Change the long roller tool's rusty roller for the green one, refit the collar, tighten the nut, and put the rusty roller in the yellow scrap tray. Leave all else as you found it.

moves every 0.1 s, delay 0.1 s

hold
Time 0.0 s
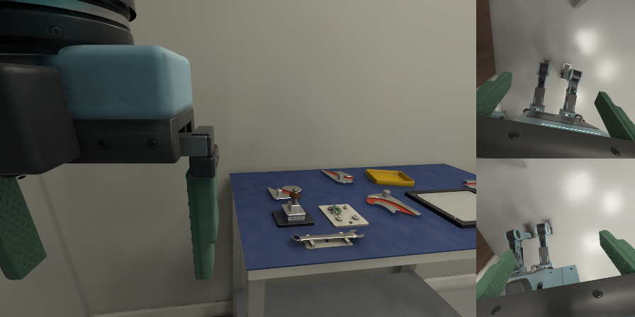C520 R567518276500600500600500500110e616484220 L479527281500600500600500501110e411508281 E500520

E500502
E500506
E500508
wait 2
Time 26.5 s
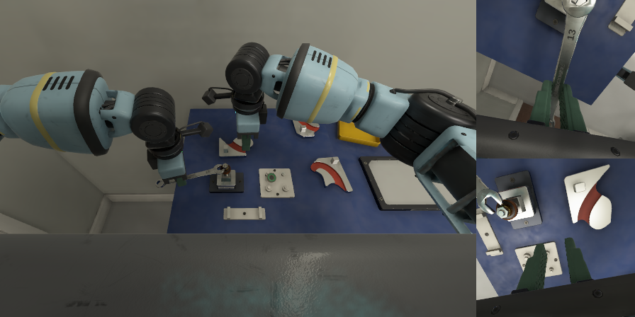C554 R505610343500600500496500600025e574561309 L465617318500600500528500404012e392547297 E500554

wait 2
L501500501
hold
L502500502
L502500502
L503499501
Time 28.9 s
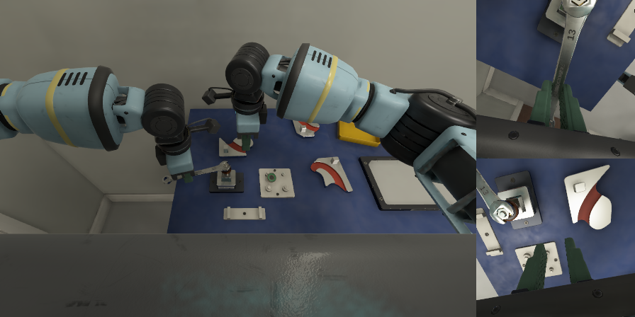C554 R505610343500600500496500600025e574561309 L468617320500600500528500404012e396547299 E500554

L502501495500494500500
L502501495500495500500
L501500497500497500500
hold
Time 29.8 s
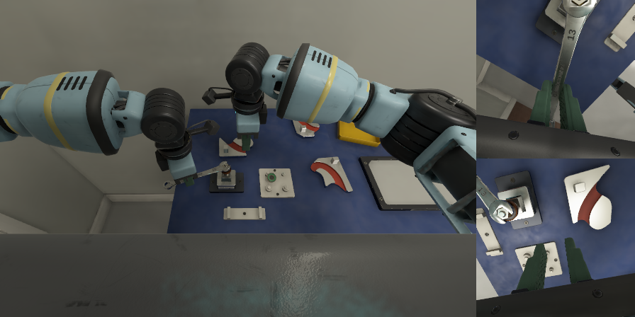C554 R505610343500600500496500600025e574561309 L469617318501600501538500408012e395547299 E500554

L502500497500497500500e503497501
L501500498499498500500
R500500500
L501500500
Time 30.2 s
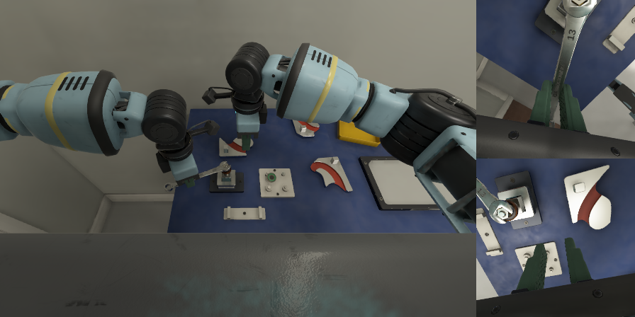C554 R505610343500600500496500600025e574561310 L469618317500600500541500409012e396547299 E500554

hold
L501500500500500500500
L501500499500499500500
L501500498500498500500
L501500498500498500500
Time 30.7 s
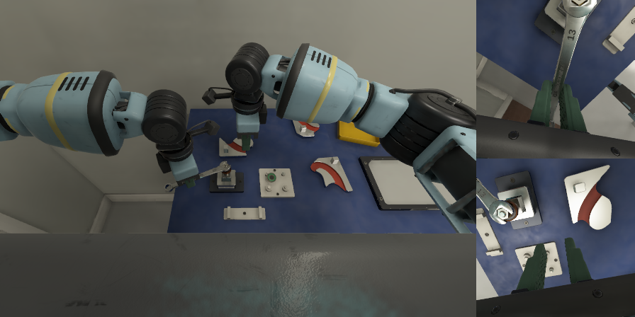C554 R505610343500600500496500600025e574561310 L470618317500600500542500409012e396547299 E500554

L501500498500498500500
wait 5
L501500500
hold
hold
hold
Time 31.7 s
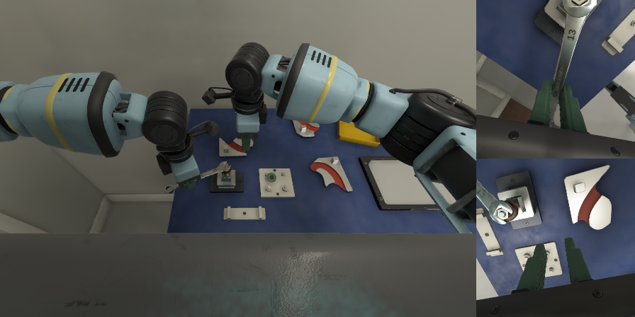C554 R505610343500600500496500600025e574561310 L470618317500600501544500410012e396547300 E500554

L502500499500499500500
L502500498500498500500
L502500498499497500500
hold
hold
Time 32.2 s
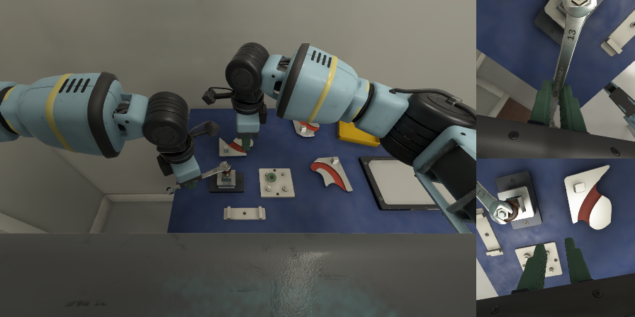C554 R505610343500600500496500600025e574561310 L470618316500600500547500412012e397547300 E500554

hold
L501500499500499500500
L502500499500498500500
L502500499500497500500
L502500499
